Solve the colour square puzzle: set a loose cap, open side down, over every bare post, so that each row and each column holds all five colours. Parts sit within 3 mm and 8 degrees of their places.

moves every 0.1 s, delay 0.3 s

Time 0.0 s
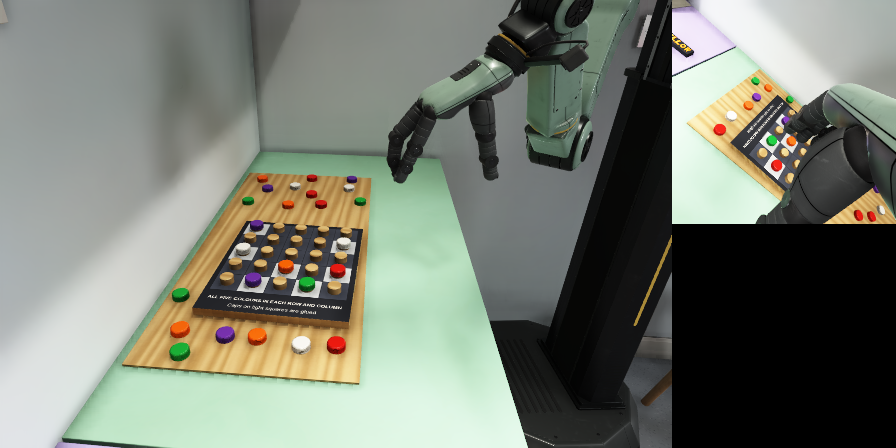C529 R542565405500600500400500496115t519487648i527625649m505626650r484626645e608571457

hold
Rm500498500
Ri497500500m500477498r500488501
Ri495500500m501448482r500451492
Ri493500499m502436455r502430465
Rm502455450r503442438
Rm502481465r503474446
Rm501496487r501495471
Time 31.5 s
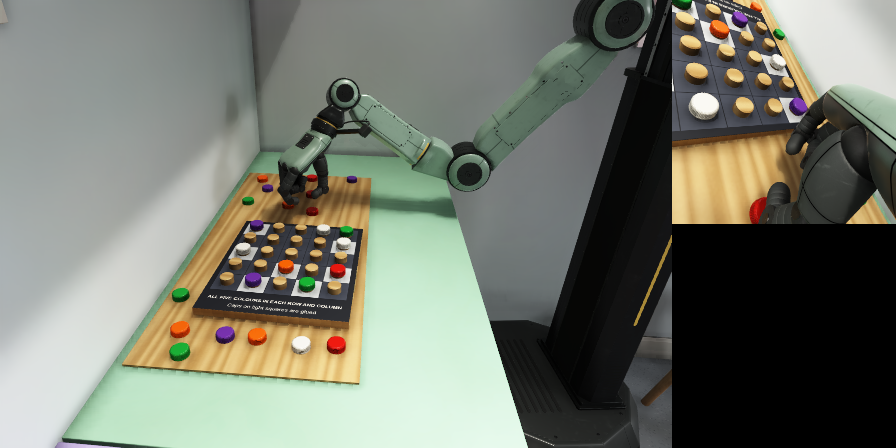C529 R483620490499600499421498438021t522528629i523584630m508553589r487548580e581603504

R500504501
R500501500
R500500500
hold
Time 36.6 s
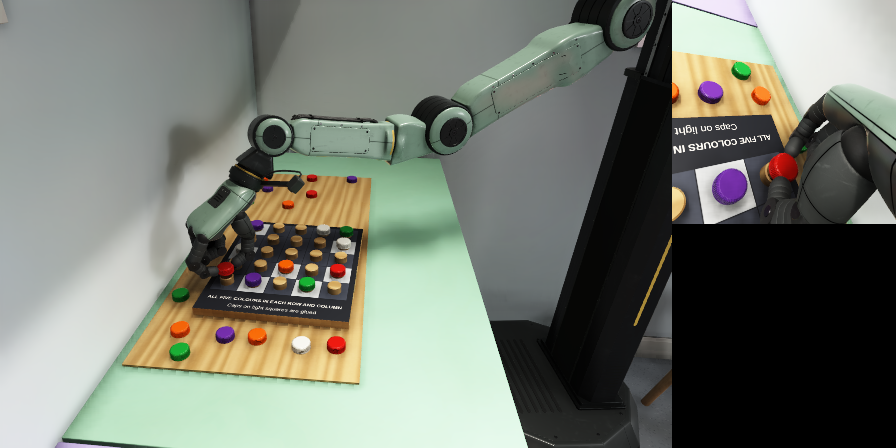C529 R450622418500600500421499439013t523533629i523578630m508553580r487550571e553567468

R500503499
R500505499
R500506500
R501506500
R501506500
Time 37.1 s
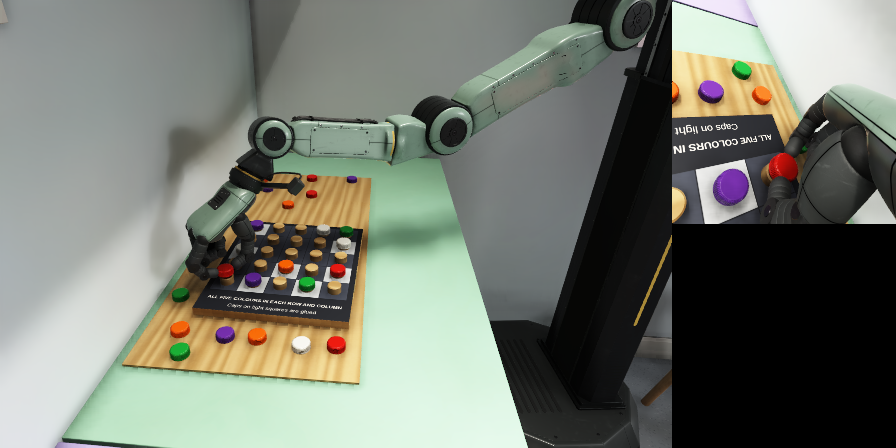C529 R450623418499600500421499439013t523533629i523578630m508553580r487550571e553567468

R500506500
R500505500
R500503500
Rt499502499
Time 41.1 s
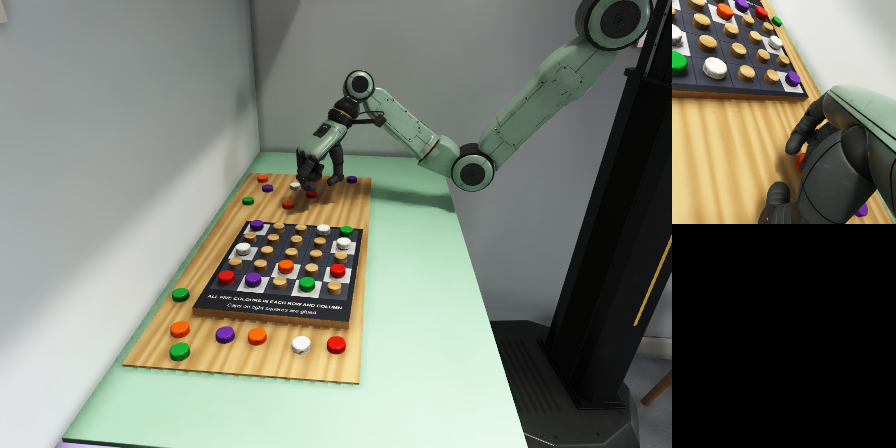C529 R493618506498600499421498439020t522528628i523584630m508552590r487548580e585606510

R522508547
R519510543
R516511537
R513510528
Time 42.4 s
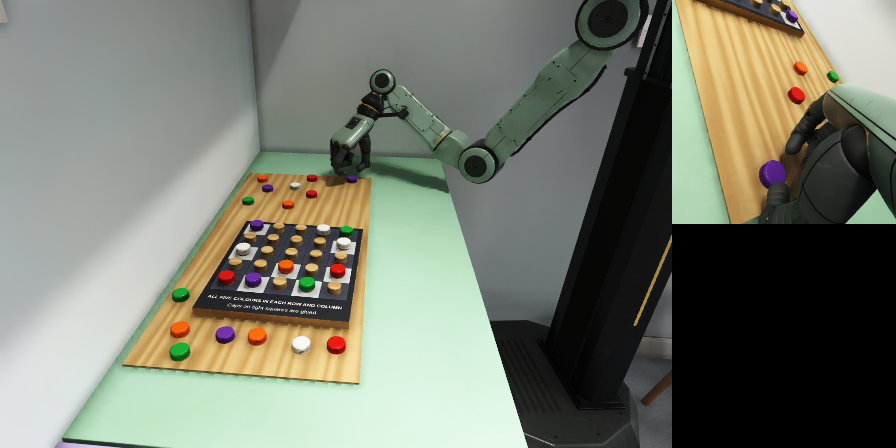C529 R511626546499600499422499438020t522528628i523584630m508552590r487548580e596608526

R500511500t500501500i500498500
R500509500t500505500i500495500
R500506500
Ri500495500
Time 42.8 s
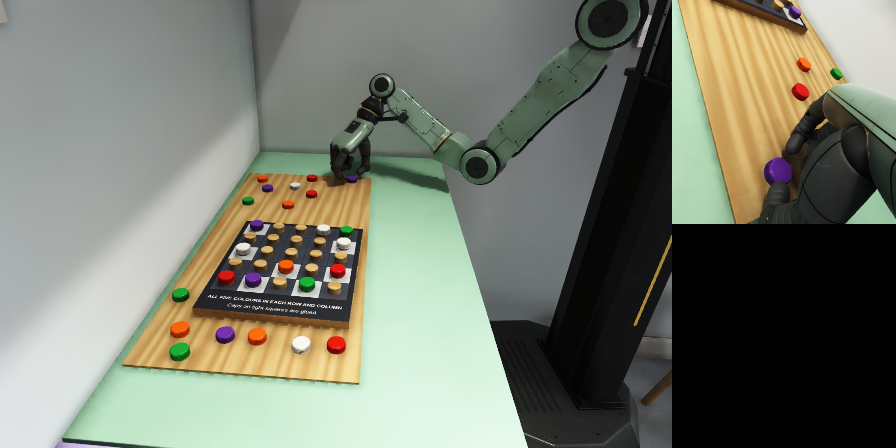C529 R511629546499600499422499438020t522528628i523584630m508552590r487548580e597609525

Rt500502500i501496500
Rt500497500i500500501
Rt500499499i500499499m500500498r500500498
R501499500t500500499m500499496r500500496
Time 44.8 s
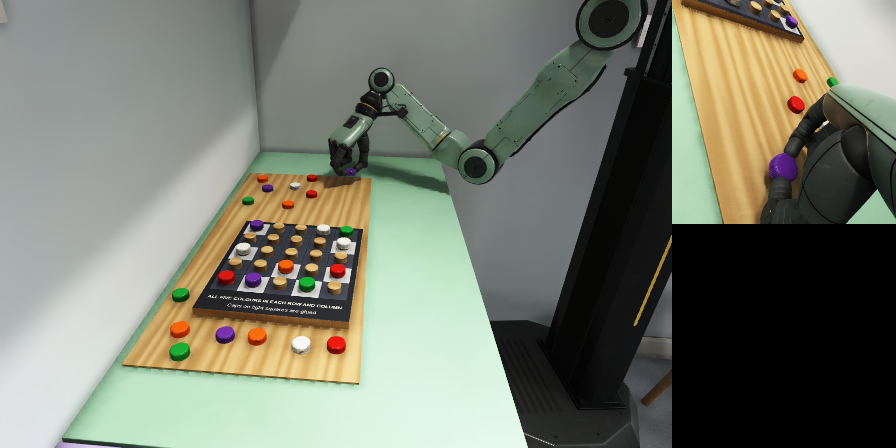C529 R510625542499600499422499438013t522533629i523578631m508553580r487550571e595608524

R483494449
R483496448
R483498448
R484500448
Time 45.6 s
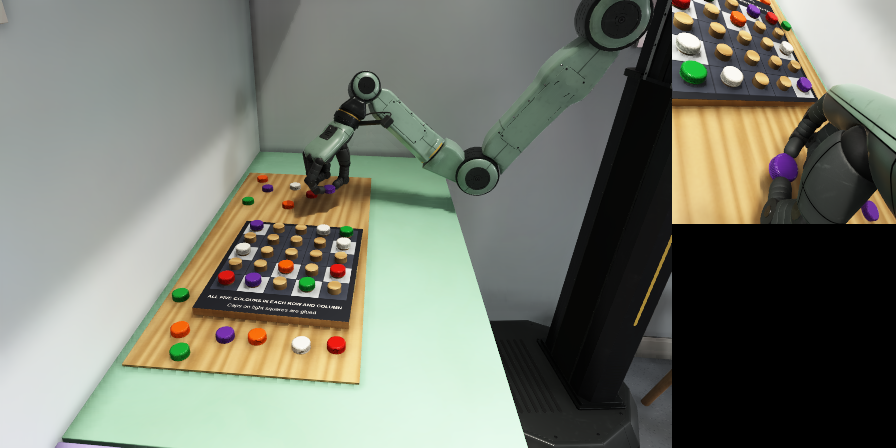C529 R495619497500600500422500438013t522533629i523578631m508553580r487550571e587607506

R484500451
R485501455
R486503461
R489504468
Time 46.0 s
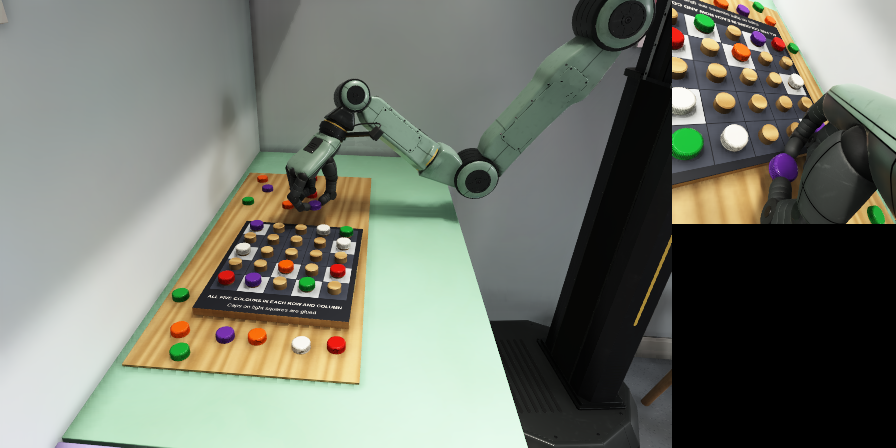C529 R487618474500600500422500438013t522533629i523578631m508553580r487550571e582605497

R492505476
R495506486500501500500
R497505494
R499503499
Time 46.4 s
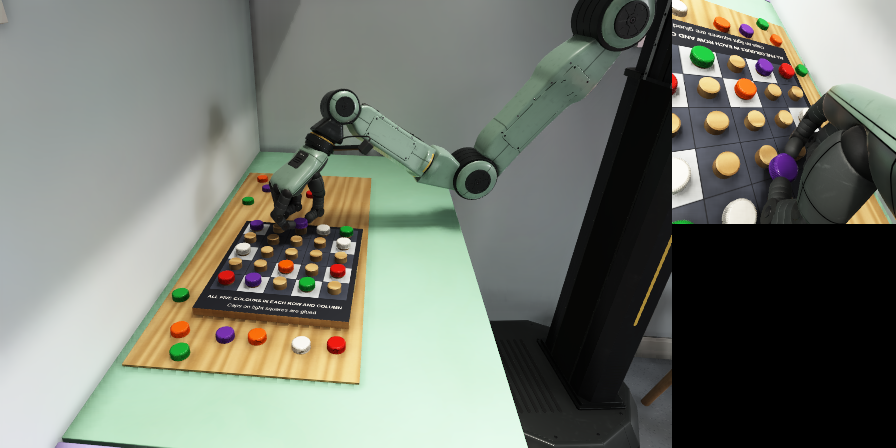C529 R482619458500600500422500438013t522533629i523578631m508553580r487550571e578601489

R500501500499500501500
hold
hold
R500501500
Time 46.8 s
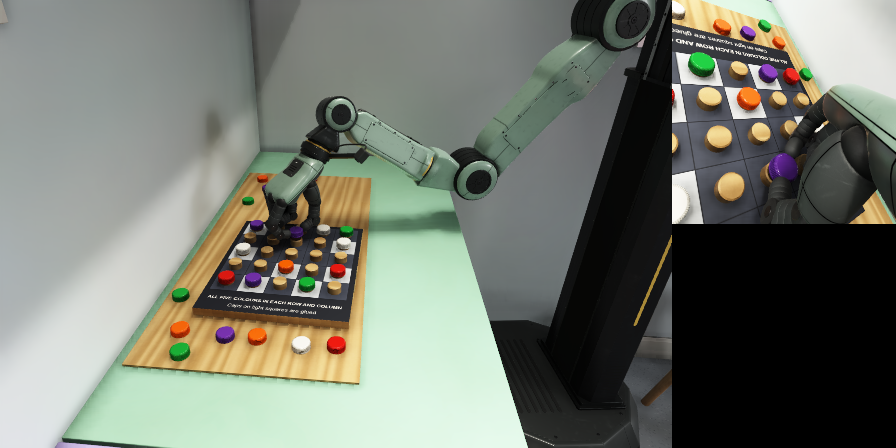C529 R480622452500600500421500439013t522533629i523578631m508553580r487550571e578601487

R499503500
R500504500
R500505500
R500506500
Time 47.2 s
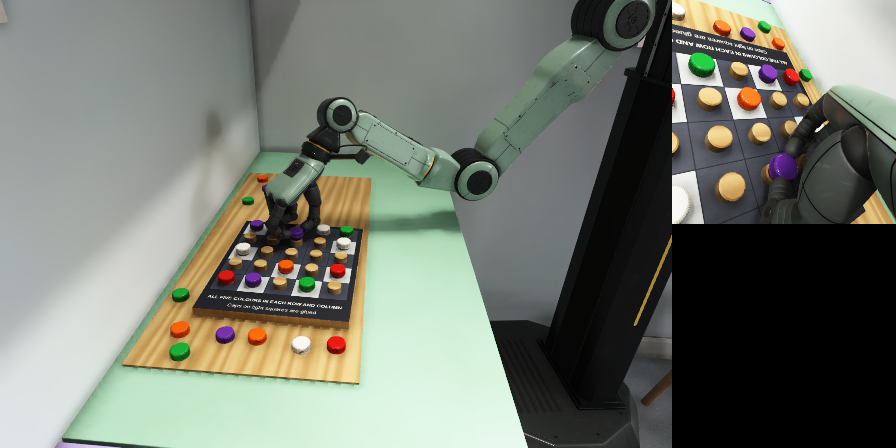C529 R480622452500600499421499439013t522533629i523578631m508553580r487550571e578601487

R500506500
R500506500
R501505500
R501503500i501496498
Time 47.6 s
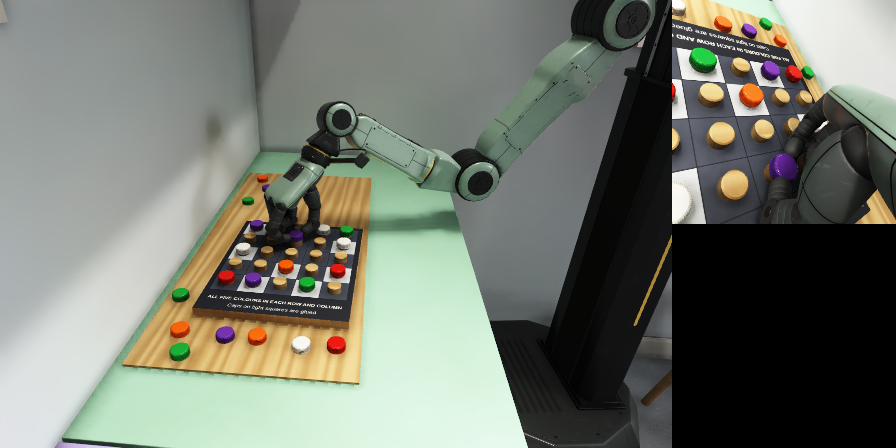C529 R480624452500600499421499439013t522533629i523578631m508553580r487550571e579602487

R500501500
hold
hold
Rt500501500i500498500
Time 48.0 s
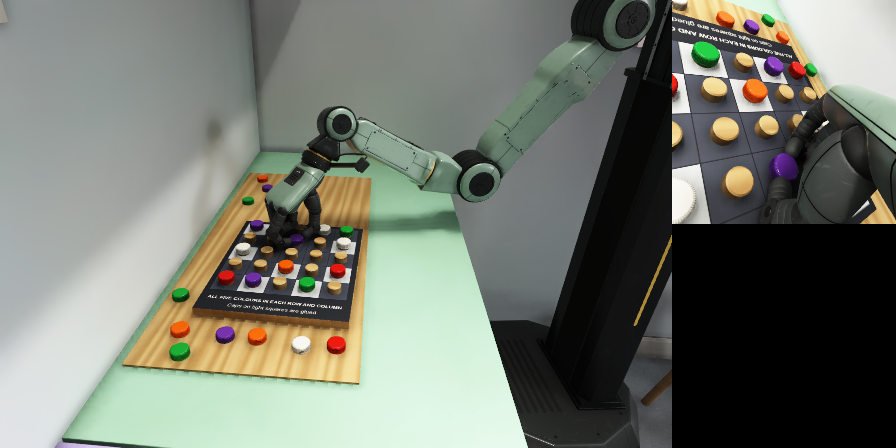C529 R480626452500600499421499439013t522533629i523578630m508553580r487550571e579602487

Rt499500500i500500501
Rt500499500i500501500
hold
Rt500498500i500501499
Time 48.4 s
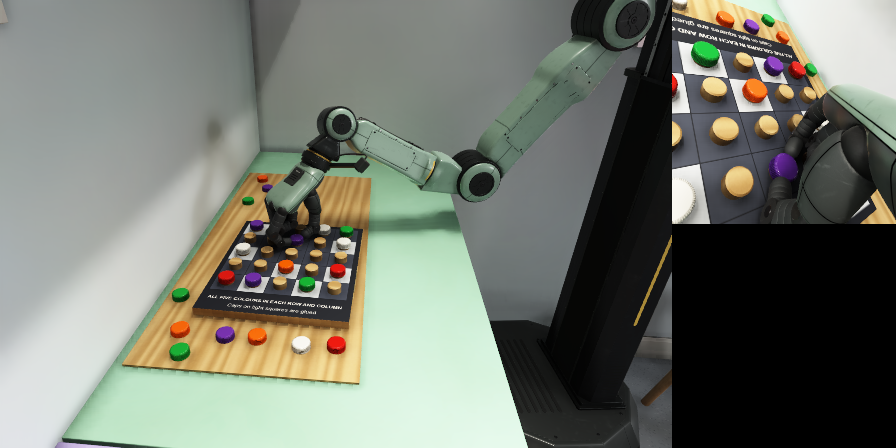C529 R480626452500600499421499439012t523533629i524578630m508553580r487550571e579602487

Ri500501500
Rt500496500i499503500
hold
Rt501495500i500501500
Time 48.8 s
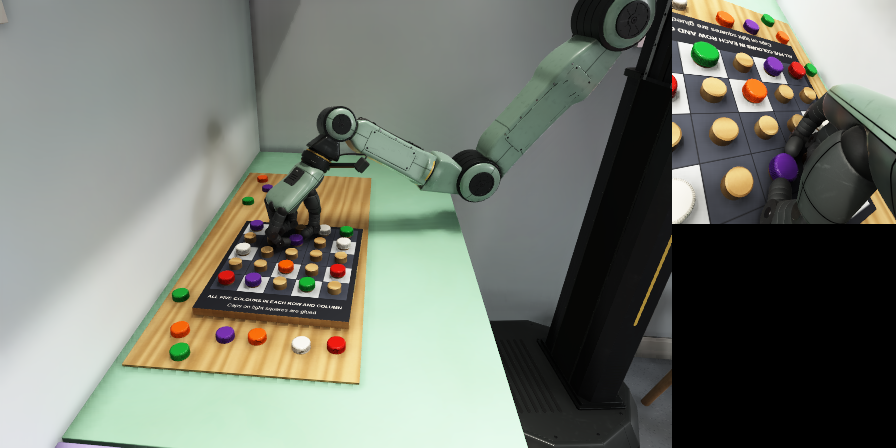C529 R480626452500600499421499439014t522532629i523580630m508553580r487550571e579602487

hold
R501499501
R502496501t500495501
R502493501
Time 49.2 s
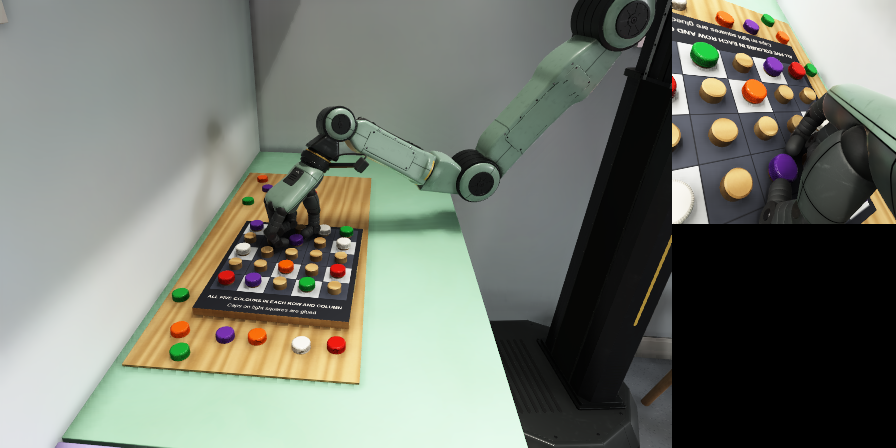C529 R479626452500600499421499439017t522531628i523582630m508553580r487550571e579602487

R501489501t500496502
R499488507t500499501i499502500m500500502r500499502
R500489518t500501500m500500506r500499505
R501491532i500502500m500500507r500499506
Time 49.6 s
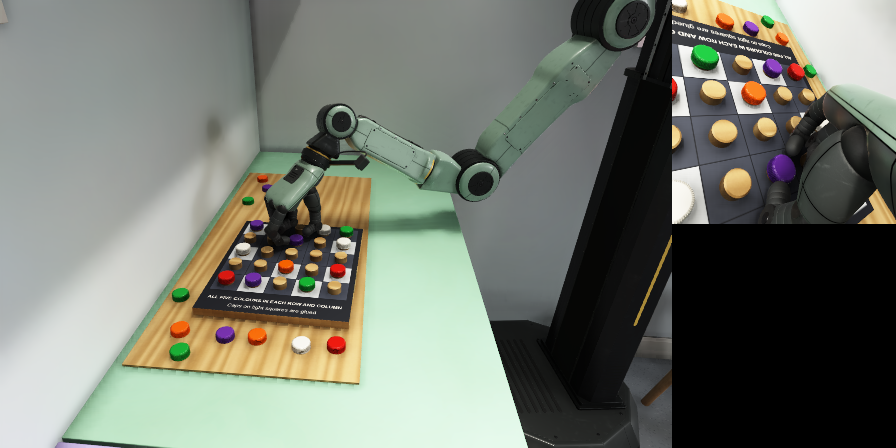C529 R480625452500600499421500438019t522529628i523582630m508553580r487550571e579602487

R502493543i500501500m500500506r500500505
R502495550r500500503
R503497553m500500502r500500502
R503500553
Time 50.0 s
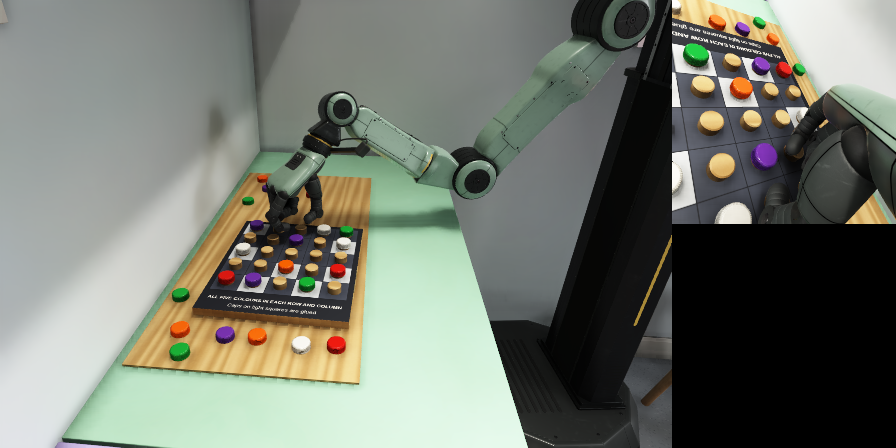C529 R480620460499600499421499439021t522528629i523584630m508552585r487549576e578602491

R503501553r500500501
R503504553
R502507552
R502509548501499499500
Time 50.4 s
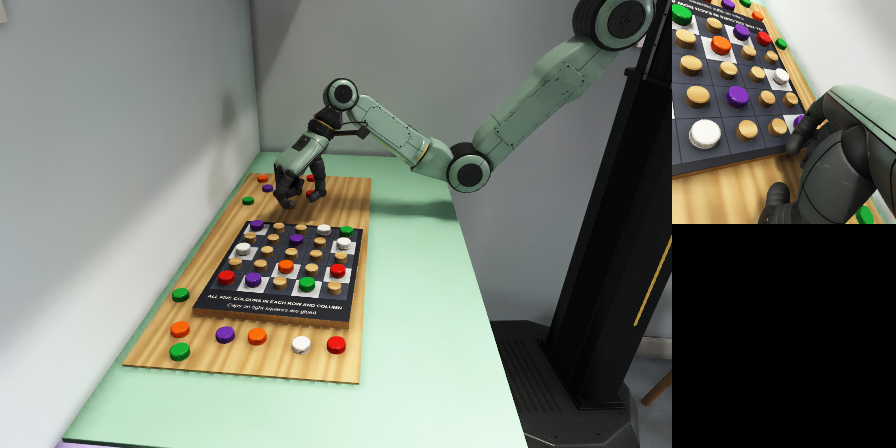C529 R481618483499600499421499439021t522528629i523584630m508552589r487549579e579602501

R503510542
R503510534
R502509527
R502507520
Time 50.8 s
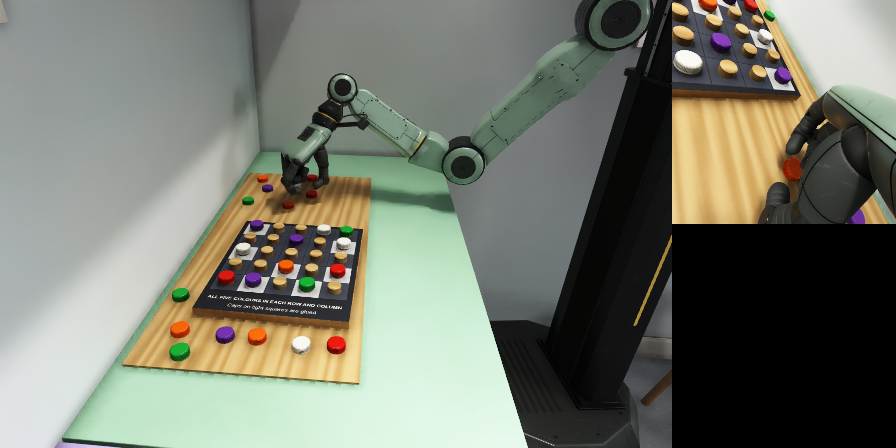C529 R483621506500600499422499438021t522528629i523584630m508552589r487549580e579601511

R501506512
R501503506
hold
R500500500
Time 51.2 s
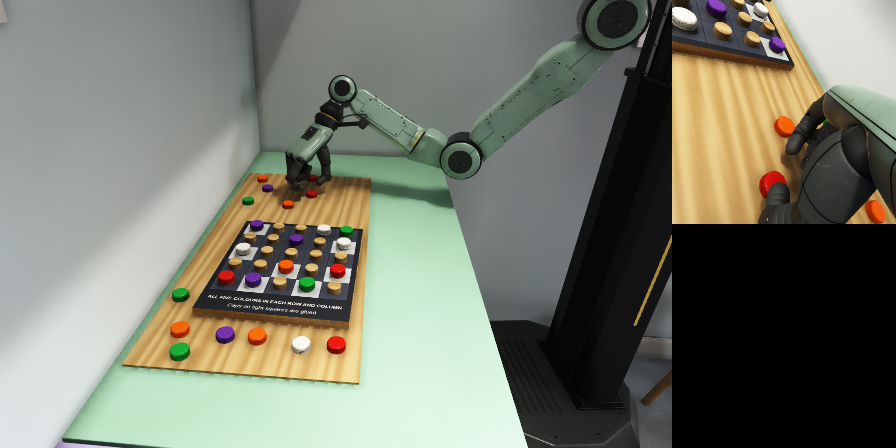C529 R484625519500600499422500438021t522528629i523584630m508552589r487549580e580601517

hold
hold
R500505499
R501509499
R501511500
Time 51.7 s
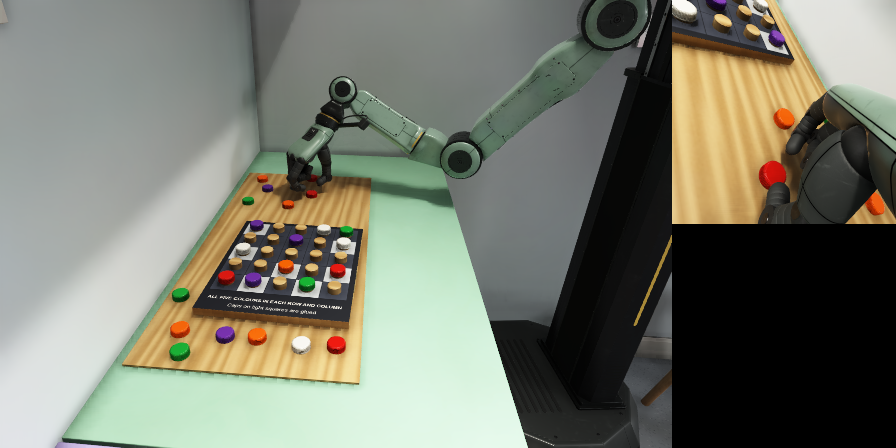C529 R484626521500600499422500438021t522528629i523584630m508552589r487549580e580601517

R501511500t500502500i500498500
R501509500t500505500i501495500
R500506500
Ri501495500
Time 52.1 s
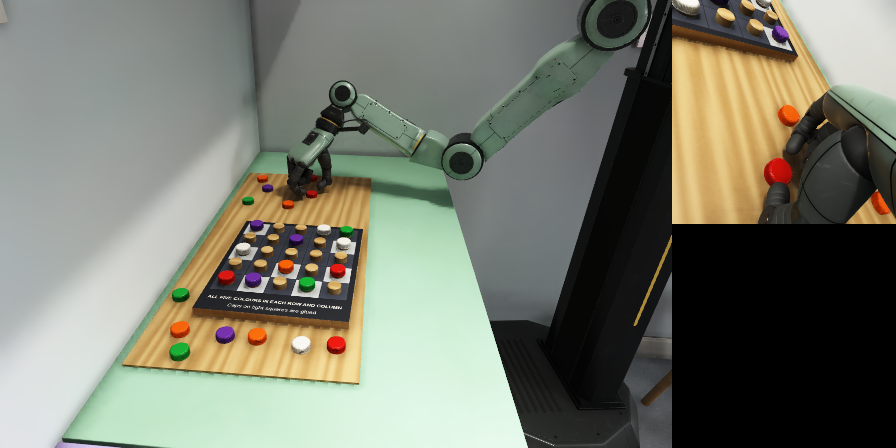C529 R484629520500600500422500438021t522528629i523584630m508552589r487549580e581602517

Rt500502500i500495500
R501502500500500500500t500498500i499500500
Rt500499499i500499499m500500499r500500499
R501499501t500501499m500500496r500500496
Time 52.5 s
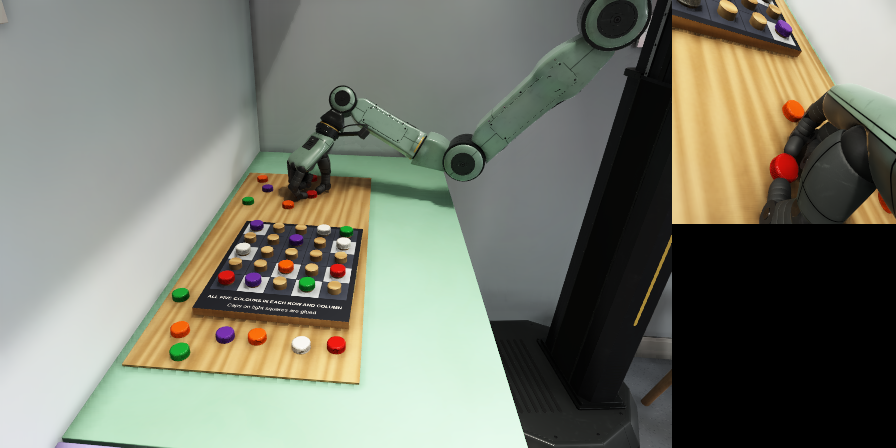C529 R484632520500600499422500438014t522532629i524580630m508552589r487549580e582602517

R501494500t500502499i500497500
R500490500m500500496r500500496
R500488500t500502500i500497500m500500496r500500497
R500489500i501496499m500500496r500501497
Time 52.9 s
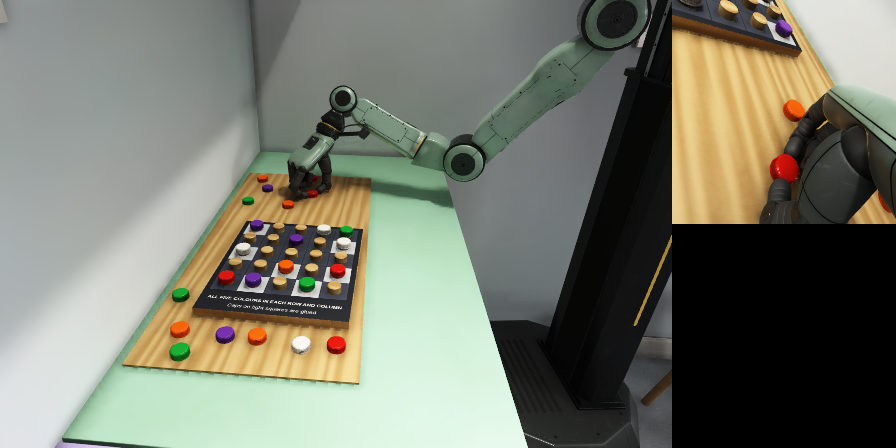C529 R484632520500600499422500438014t522532628i523578630m508553586r487549577e582602517

R499491500r500501497
R499495500t500503499m500500498
Rr500501499
hold
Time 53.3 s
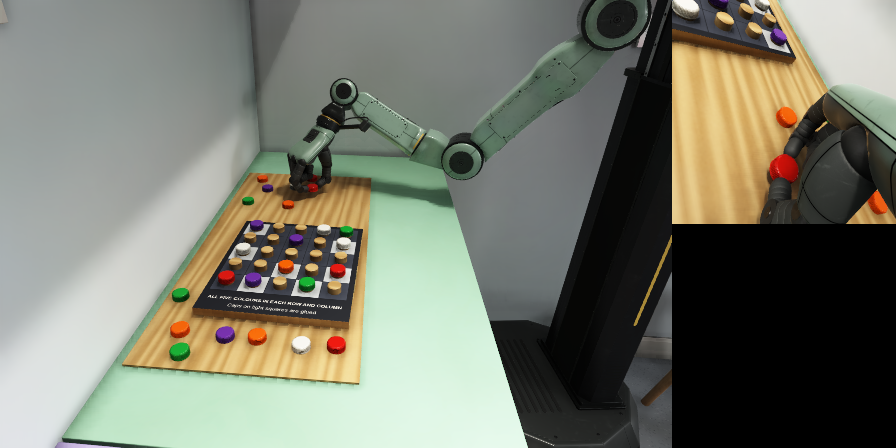C529 R484627520500600499422500438013t522533629i523577630m508553582r487549573e581601517

hold
R500498495
R500495489
R499491480
R499489471
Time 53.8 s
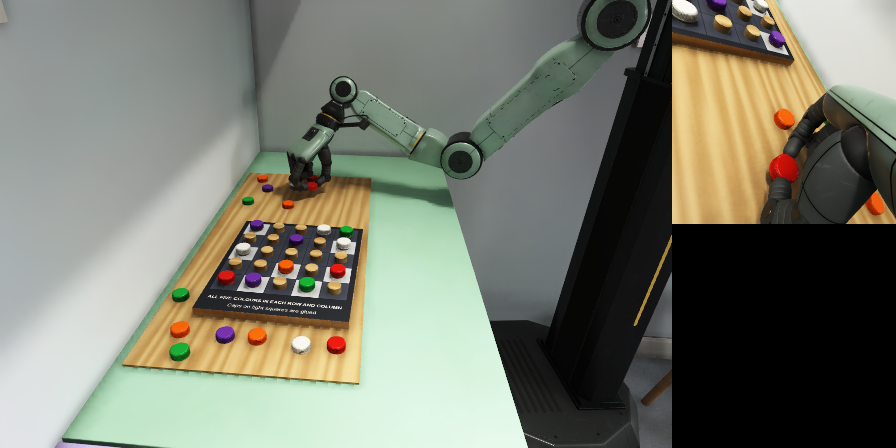C529 R484626520500600499422500438012t522533629i524578631m508553580r487550571e580601517

R498488462
R497489455
R497491451
R498493451
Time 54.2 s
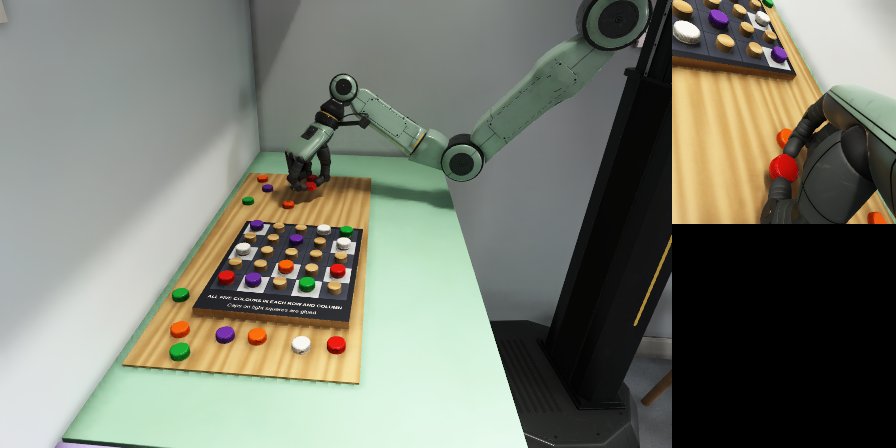C529 R484622512500600499422499438012t522533629i524578631m508553580r487550571e580601513

R499497451
R498500452
R498502457
R498503462
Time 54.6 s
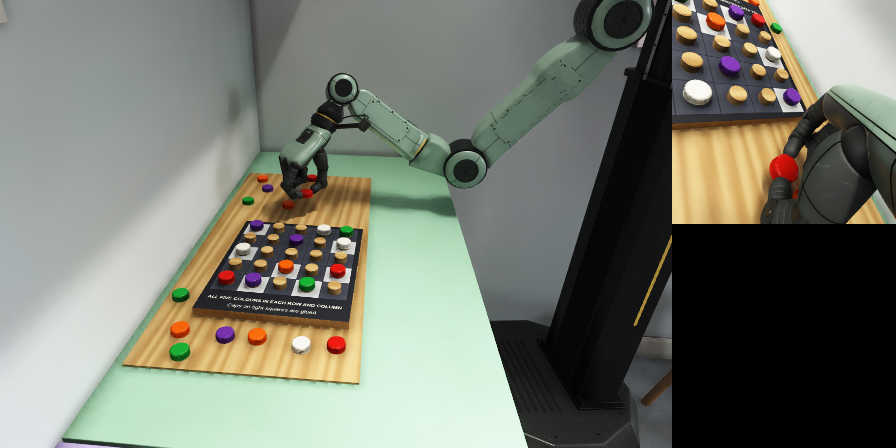C529 R482618491500600500422500438012t522533629i524578631m508553580r487550571e579602504

R499504470
R499504478
R500505487
R500505494
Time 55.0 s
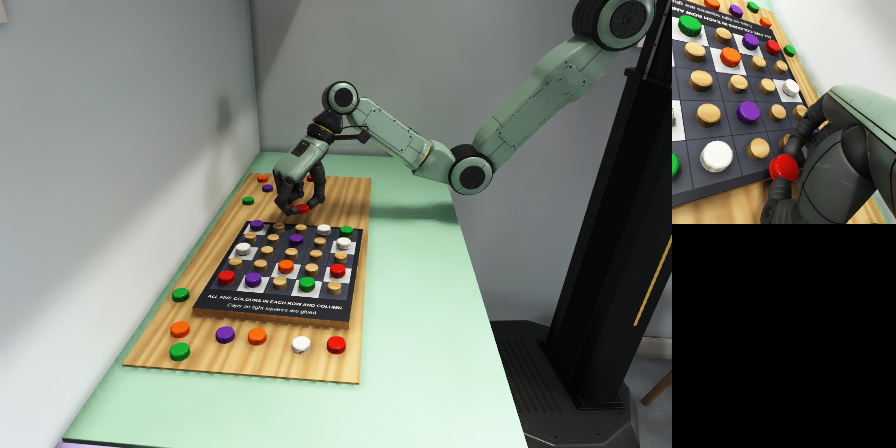C529 R482619471500600500422500438012t522533629i524578631m508553580r487550571e578602496

R500504498
hold
hold
R500499500500501500500
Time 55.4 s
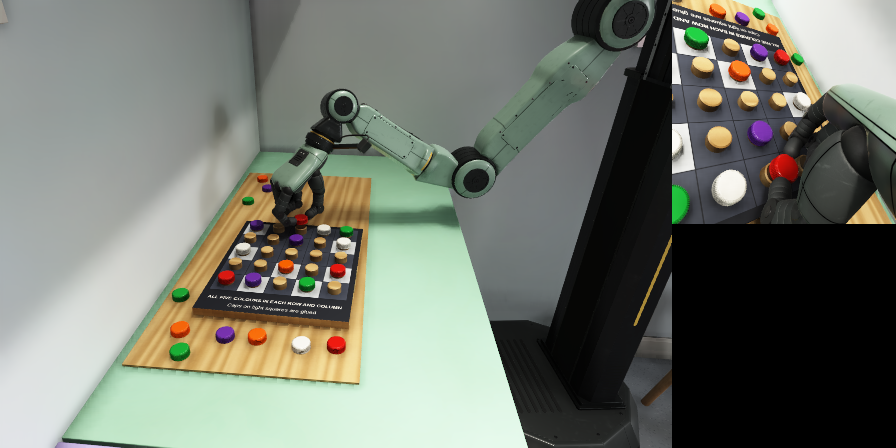C529 R481621465500600500422500438012t522533629i524578631m508553580r487550571e579602493

hold
hold
R500501500
R501503500
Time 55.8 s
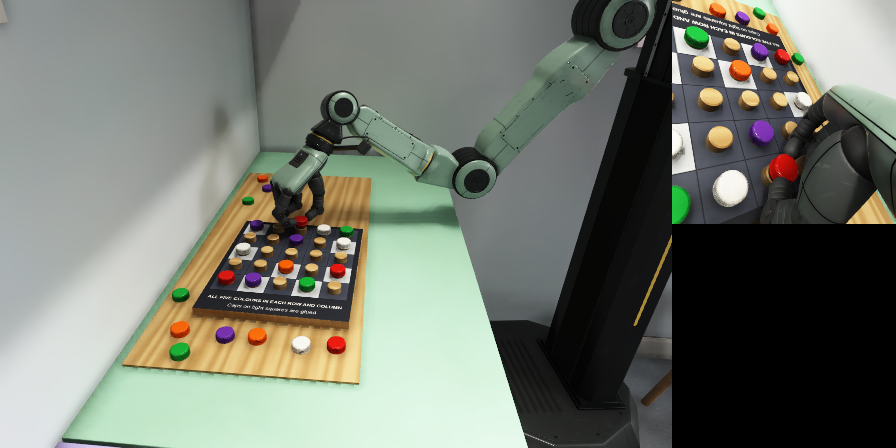C529 R481622464500600499421500438012t522533629i524578631m508553580r487550571e579603493

R501505500
R500506500
R499506500
R500506500
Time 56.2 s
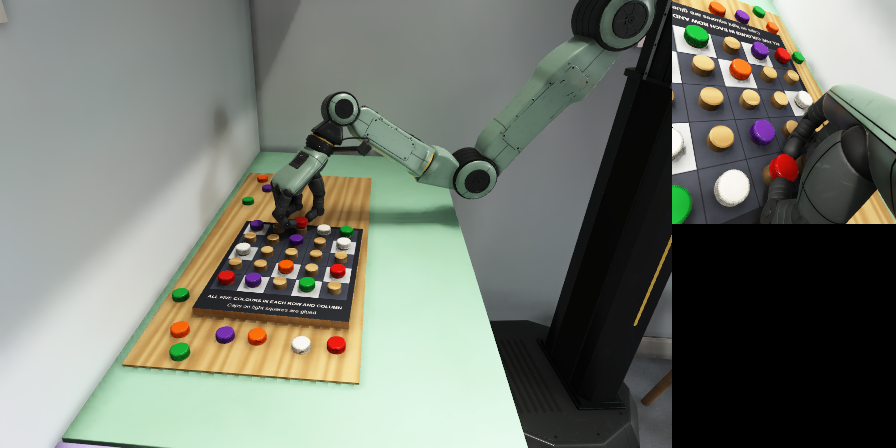C529 R482622464500600500421500439012t522533629i524578631m508553580r487550571e580603493

R500506500
R500505500
R500503500
hold
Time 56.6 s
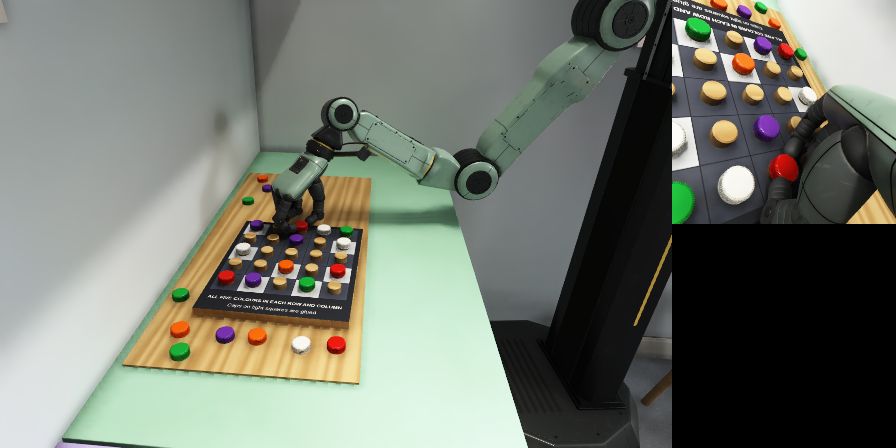C529 R481625464500600500421500439012t522533629i524578631m508553580r487550571e581603493

hold
Rt500501499i500498499
Rt500499500i500499500
Ri500501500
Rt500499500
Rt500499500i500501500
Rt500498500i500501500
Rt500496500i500503500
